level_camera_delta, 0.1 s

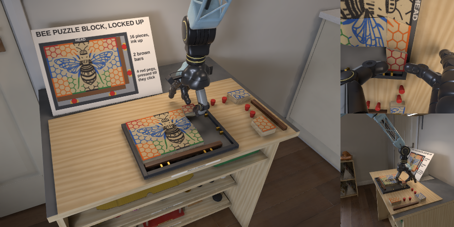R 81 545 735, -1 100 1, -44 -1 90, 32, tips 0 -31 159, 30 100 174, 0 25 160, -30 101 173. Camera 591, 1 62 79, 100 -1 0

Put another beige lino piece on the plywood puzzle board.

R500478499500500500485t500516492i500498501m500476488r500495503
